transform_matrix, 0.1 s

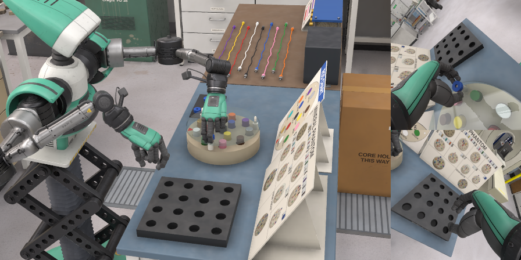R 433 -341 181, 0 0 -100, 100 1 0, 31, tips 15 24 124, 23 70 125, 6 70 125, -10 40 66, -22 39 59. L 540 -48 97, 0 1 -100, 0 100 1, 26, tips 14 -26 124, 24 -68 125, 6 -68 126, -9 -41 57, -22 -40 52. Base. Camera 849 -1539 1039, -20 83 -52, 98 20 -5
right matrix: -0.014 1.000 0.000 0.433 1.000 0.014 -0.004 -0.341 -0.004 0.000 -1.000 0.181; gripper: 0.031; thumb: 0.015 0.024 0.124; index: 0.023 0.070 0.125; middle: 0.006 0.070 0.125; ring: -0.010 0.040 0.066; little: -0.022 0.039 0.059
left matrix: -1.000 -0.001 -0.002 0.540 -0.001 1.000 0.012 -0.048 0.002 0.012 -1.000 0.097; gripper: 0.026; thumb: 0.014 -0.026 0.124; index: 0.024 -0.068 0.125; middle: 0.006 -0.068 0.126; ring: -0.009 -0.041 0.057; little: -0.022 -0.040 0.052
base: 0.000 0.000 0.000

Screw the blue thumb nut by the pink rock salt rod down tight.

right matrix: -0.014 1.000 0.000 0.433 1.000 0.014 -0.004 -0.342 -0.004 0.000 -1.000 0.181; gripper: 0.030; index: 0.023 0.069 0.125
left matrix: -0.882 -0.471 -0.006 0.541 -0.471 0.882 0.001 -0.048 0.005 0.004 -1.000 0.097; gripper: 0.033; thumb: 0.015 -0.023 0.124; index: 0.024 -0.071 0.125; middle: 0.006 -0.072 0.125; ring: -0.009 -0.040 0.063; little: -0.022 -0.040 0.055
